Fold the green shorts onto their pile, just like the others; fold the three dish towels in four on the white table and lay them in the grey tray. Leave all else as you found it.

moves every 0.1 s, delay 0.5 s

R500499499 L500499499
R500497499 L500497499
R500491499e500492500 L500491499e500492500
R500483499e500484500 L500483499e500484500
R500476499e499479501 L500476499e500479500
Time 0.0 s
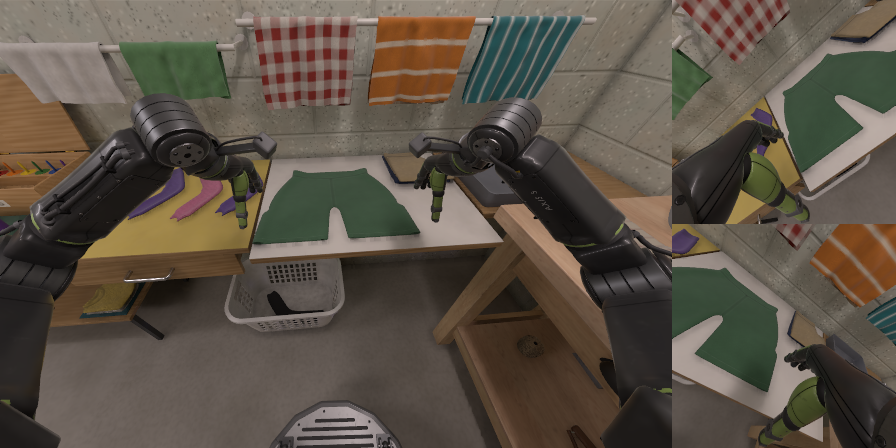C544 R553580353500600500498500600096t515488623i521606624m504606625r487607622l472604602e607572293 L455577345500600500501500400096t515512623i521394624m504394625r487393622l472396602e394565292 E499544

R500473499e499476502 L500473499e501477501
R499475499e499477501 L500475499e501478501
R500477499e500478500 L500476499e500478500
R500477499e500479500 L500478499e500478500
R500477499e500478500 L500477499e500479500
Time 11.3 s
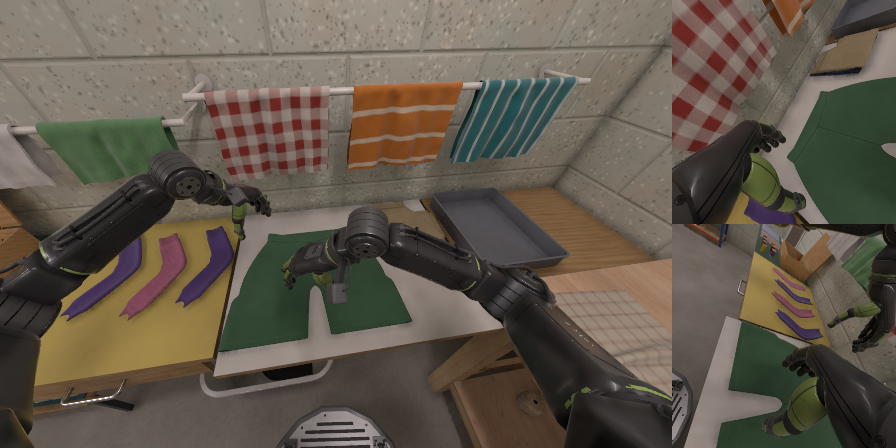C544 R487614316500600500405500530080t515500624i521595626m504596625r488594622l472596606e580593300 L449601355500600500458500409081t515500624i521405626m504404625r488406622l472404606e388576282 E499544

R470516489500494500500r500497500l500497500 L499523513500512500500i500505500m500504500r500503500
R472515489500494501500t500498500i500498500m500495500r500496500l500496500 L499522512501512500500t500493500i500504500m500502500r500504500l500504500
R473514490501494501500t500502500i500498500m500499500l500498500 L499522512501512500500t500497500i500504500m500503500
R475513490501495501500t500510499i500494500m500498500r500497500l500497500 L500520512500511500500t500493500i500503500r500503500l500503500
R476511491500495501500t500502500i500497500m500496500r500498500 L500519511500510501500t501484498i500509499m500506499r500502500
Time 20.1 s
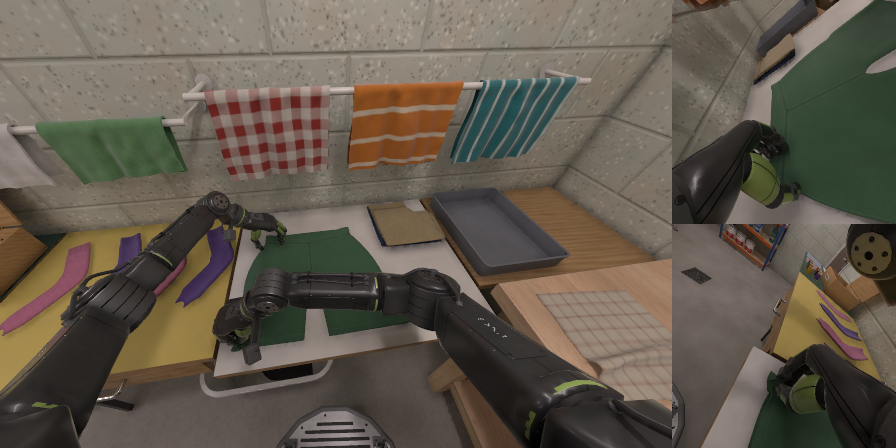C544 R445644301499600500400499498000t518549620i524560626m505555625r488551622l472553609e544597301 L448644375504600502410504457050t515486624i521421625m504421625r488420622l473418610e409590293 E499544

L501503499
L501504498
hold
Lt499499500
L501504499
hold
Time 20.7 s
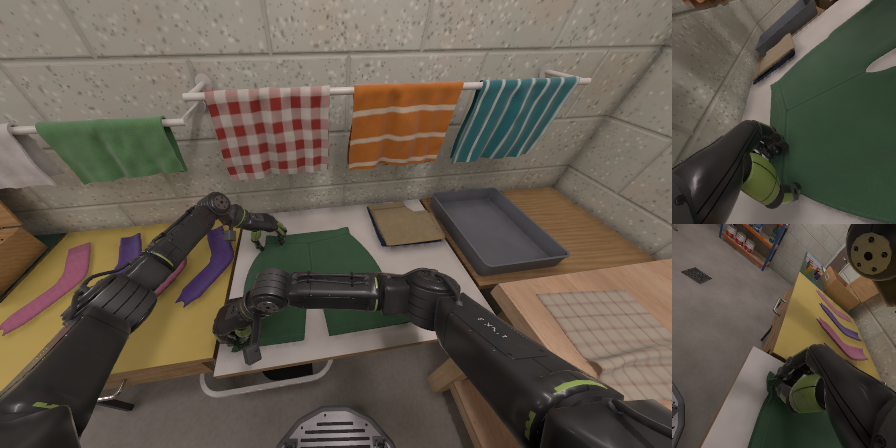C544 R445644301499600500400499498000t519549621i525559626m504554625r488551621l472552609e544597301 L448645375504600502410504457050t515486624i521421625m504421625r488420622l473418610e410590293 E499544

hold
Lm500499501
hold
Lt499498500
hold
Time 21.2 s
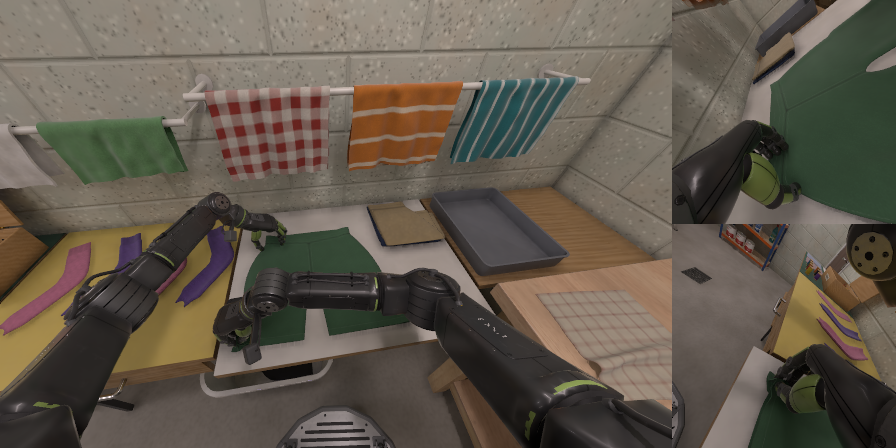C544 R445645302499600500400499498000t519549621i525559626m504554625r488550621l472552609e544597301 L448645375504600502410504457051t515486624i521421625m504421625r488420622l473418610e410590294 E499544

hold
Lt500495500i500502500m500501500r500507500l500507499
Lt500487499i499506499m500503499
Lt501480497i499510499m500506499
L502504498t501480497i500510499m500506499r500503500l500502500
Lt501481496i500510499m500508499r500504500l500503500
L501503499t500492498i500506499r500505500l500505500
L501503499t499498500m500505500r500506500l500506500
Lt499504502i500502500m500504501r500506500l500506500
L500503498t499506502i500500501
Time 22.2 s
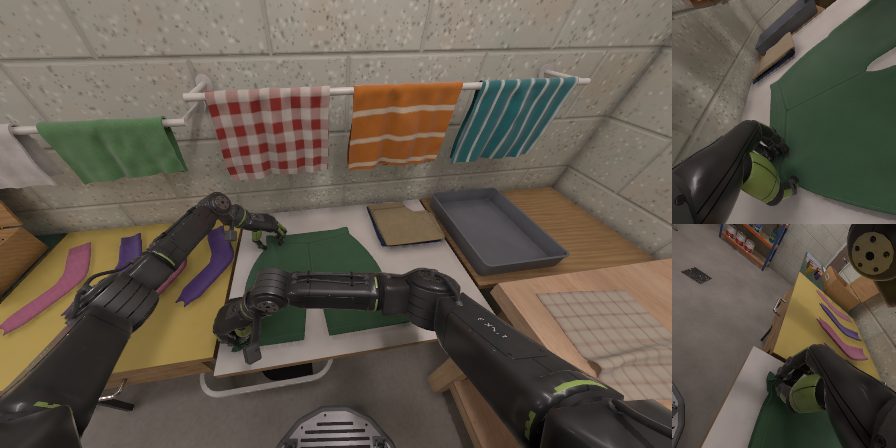C544 R445645302499600500400499498000t519549621i525559626m504554625r488550621l472552609e544597301 L448645375504600502410504457033t517474623i521429624m504424625r488427622l473425609e410590294 E499544

L500504498t499506502i500499501m500502501r500503500l500503500
Lr500502500l500502500
Lt499504502r500502500l500502500
L499505498t499504501r500501500l500501500
Lt499506501i500497501m500500501r500497500l500497500
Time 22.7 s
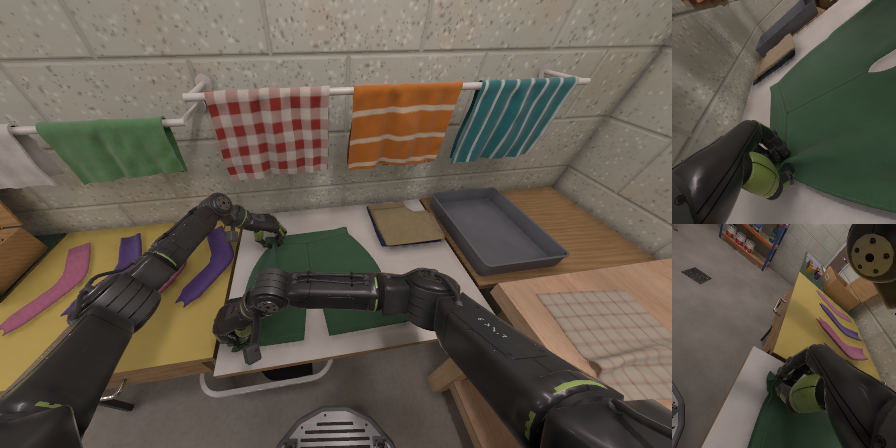C544 R444644301499600500400499498000t519549621i525559626m504554625r488550621l472552609e544597301 L449645376505600502410505458017t516465622i521435624m504432624r488435622l473433609e410591294 E499544

L500505498t499506501i500498501r500495500l500495500
Lt499507502
L500505498t500500501i500499500r500502500l500502500
L500505498t501489498i500505499m500502500r500504500l500504500
Lt502480493i500510497m500505498r500504500l500504500
Lt502480493i500510497m500506498r500503500
L500504498t502481491i500511496m500507498l500502500
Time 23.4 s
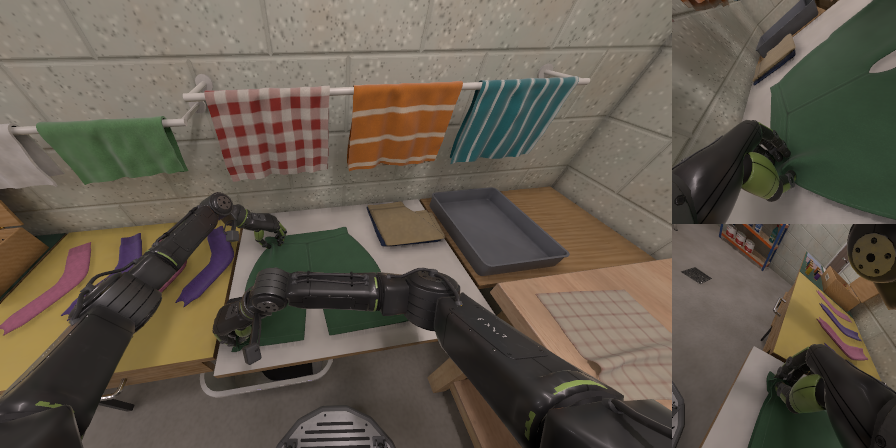C544 R444645302499600500400499498000t519549621i525559626m504554625r488550621l472552609e544597301 L449645376504600502410505458021t516469623i521435625m504433625r488435622l473433609e411591294 E499544

L500503498t501486494
L500504499t501484492i499511496m500506499r500501500l500502500
L501504499t501483492i499512496m500506499r500502500
Lt501482492i499513496l500502500
L501504499m500506499r500502500
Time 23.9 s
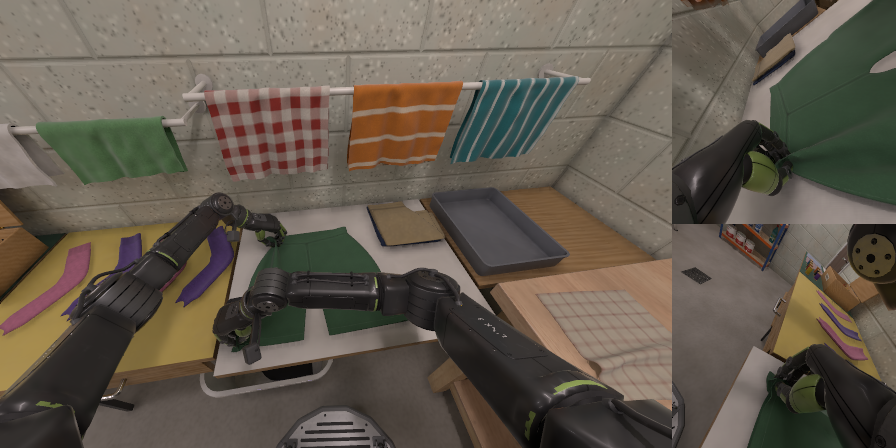C544 R444644301499600500400499498000t519549621i525559626m504554625r488550621l472552609e544597301 L449645376504600502410505458003t517456620i521440623m504437623r488438622l472436609e411591294 E499544

Lt502481490i500514495m500507498l500502500
L501505499i500515495r500502500l500502500
L502504499t502480490
L501504499
Lm501507498r500501500l500501500
Li499516494
Lt501479489
Lr500501500l500501500
hold
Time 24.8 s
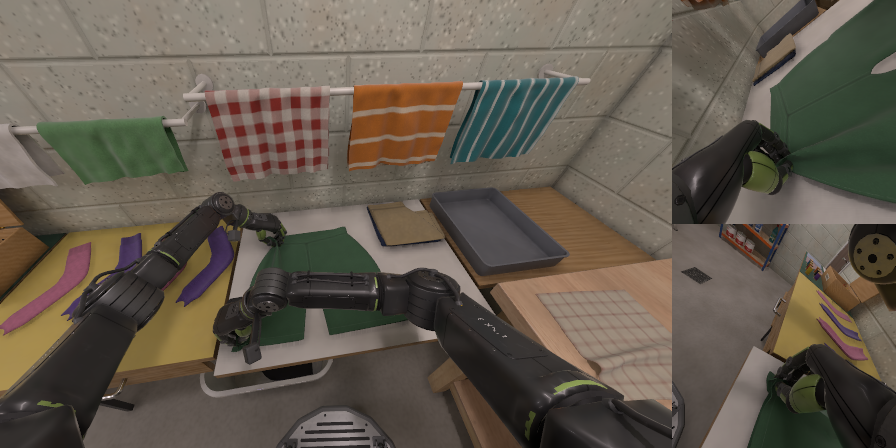C544 R445645302499600500400499498000t519549621i525559626m504554625r488550621l472552609e544597301 L450645376504600502410505457000t518456621i521441624m504440624r488443622l472441609e412590295 E499544

hold
R503496499 L502501498t501478489
R505492499 L503499499
R506488500 L505496499m500507497r500501500
R508486500 L506493499501500501500
R510485500 L507491499i499517494
R512484499500500501500 L507489499502499500500
R513484500 L508488500502499500500m501508498l500501500
R515484501 L509489500502499501500t502477488i499517493m501508497r500501500
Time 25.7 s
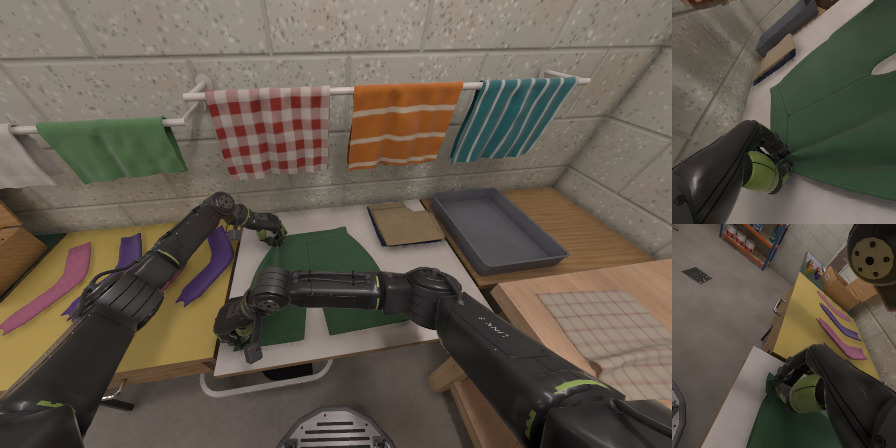C544 R446643301499600500400499498000t519549621i525559626m504554625r488550621l472552609e545597302 L450645376504600502410505457000t518456621i521441625m504440624r488444622l472442609e412590295 E499544

R516483501500500501500 L511489500
R518483501 L511489500502499501500i499518493m500508497l501501500
R520483502500500501500 L512489500502499501500
R520483502500500501500 L512489500502499501500
R521483502500500502500 L514488501502499501500t502476488r500501500
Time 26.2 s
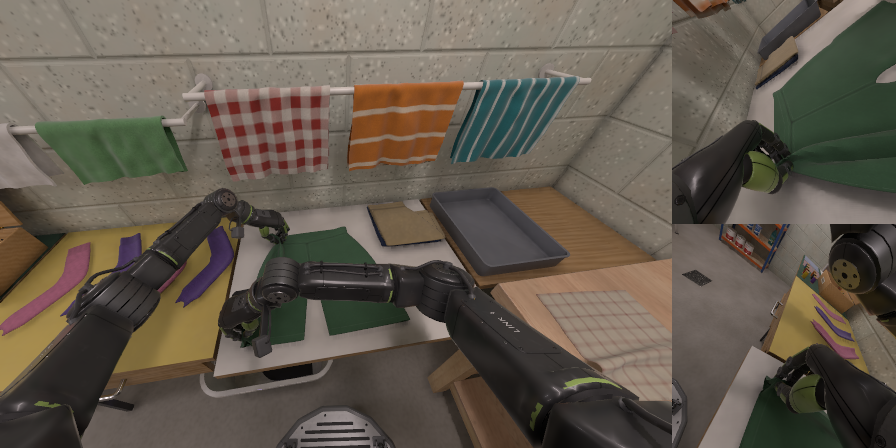C544 R450637302498600500400498498000t519549621i525559626m504554625r488550621l472552609e551594304 L453641376504600504410505457000t517456621i521441625m504441624r488445622l472442609e410590294 E499544

R524483502500500503500 L515488501503499501500l500501500
R526484503500501503500 L516489501503499501500m501508497
R527485503500501503500 L517489501503498502500t502476487i499519492m501509496r500501500
R527485503500501503500 L517489501503498502500
R528486503500501504500 L517490501503499502500
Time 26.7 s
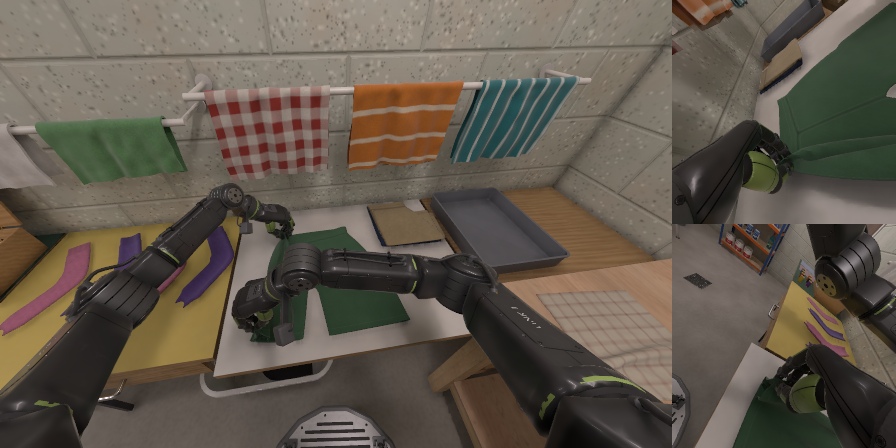C544 R460627303496600500400496498000t519549621i525559626m504554625r488550621l472552609e560591305 L459636377502600507410505456000t518456621i521441625m504442625r488445622l473444609e410589295 E499544

R527487503500501504500 L517492501503499501500t501475487
R526488503500501504500 L517492501503498501500
R524489502500501504500 L515492501503498502500
R521490501499501503500 L513492500
R513494501 L508495500502499501500
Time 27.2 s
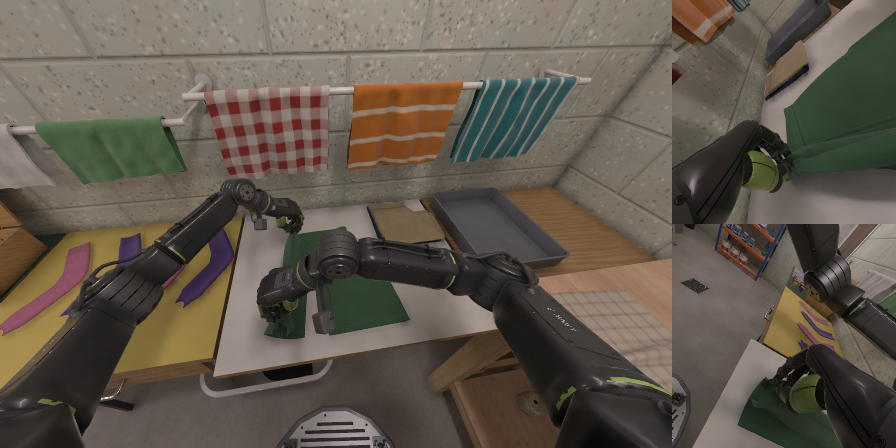C544 R473619305490600501400490500000t519549621i525559626m504554625r488550621l472552609e575589304 L467630378499599512412505453000t518456622i522441625m504442625r488447622l473445609e412588296 E499544

hold
L499500499500500500500
hold
R500499498
hold
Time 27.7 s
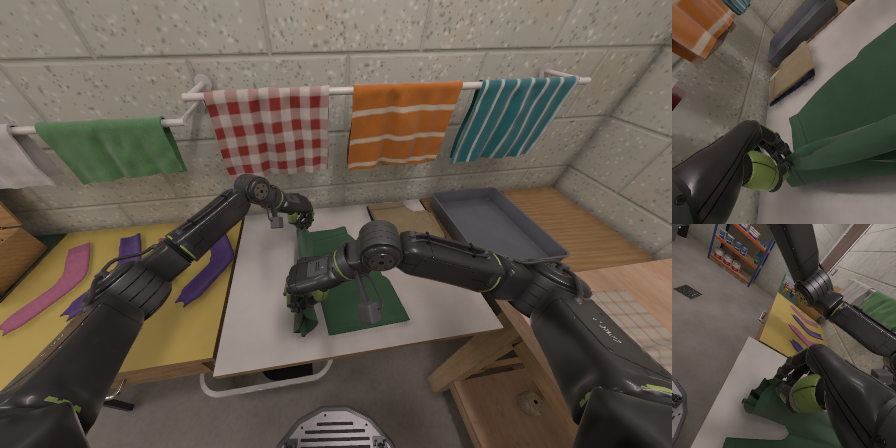C544 R486613307483599501401483502000t519549621i525559626m504554625r488550621l472553610e590587299 L475626379496599517413504452000t519455622i523441626m504442625r488447622l473445609e415587298 E499544

hold
hold
hold
hold
hold
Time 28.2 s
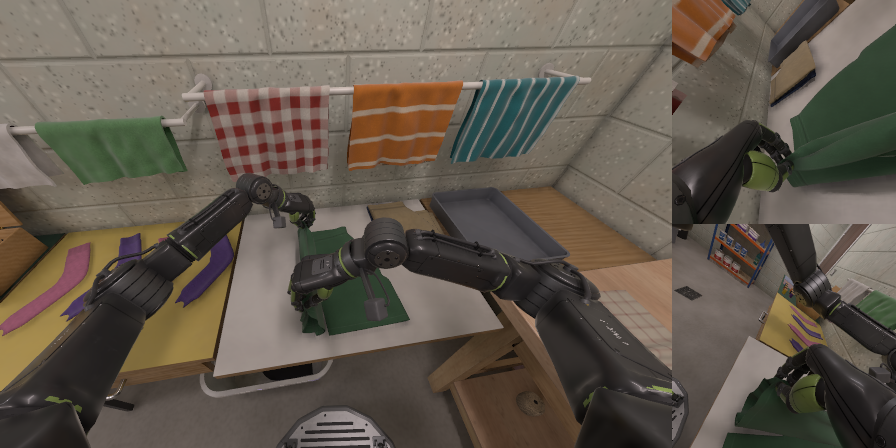C544 R487613307483599500401483502000t519549621i525559626m504554625r488550622l472553610e591587298 L475626379495598517413504451000t518455622i523441626m504442625r488447622l473445609e415587298 E499544

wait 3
R503493499501500501500 L502497499501500500500
R507488500e508492500 L504496500
R510485500500501502500e511491498 L506496500501500500500
R511486500e513494496 L507496500502499500500
R513487500500501502500e513494494 L508496500
R515489501500500502500 L508497500
R517491501500501502500 L509498501501499501500
R518495501500501503500 L510499501502499501500
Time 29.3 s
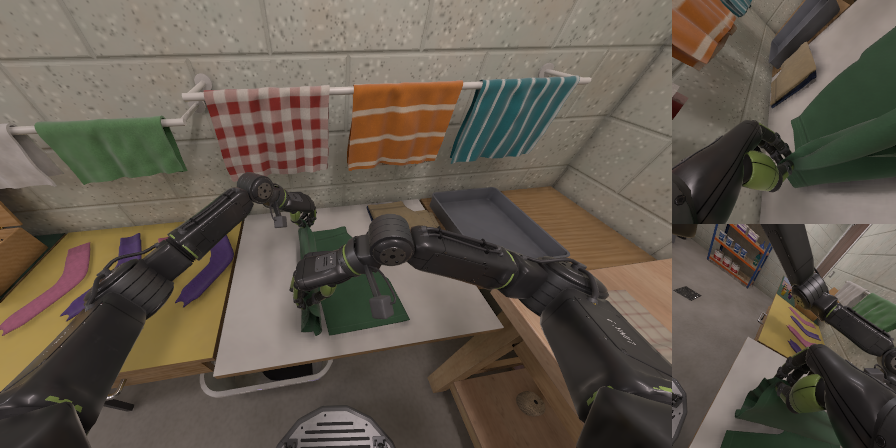C544 R489610308482598501402482502000t519549621i525559626m504554625r488551622l472553610e592585298 L476625379495598518413505451000t519455622i523441626m504442625r488447622l473445609e415587298 E499544

R520498501 L511499501
R522502501500501502500 L511500502501500501500
R523505501500501503500 L512502502501499501500
R523508501500501503500 L511504502
R523511501500500502500 L511504501500499501500
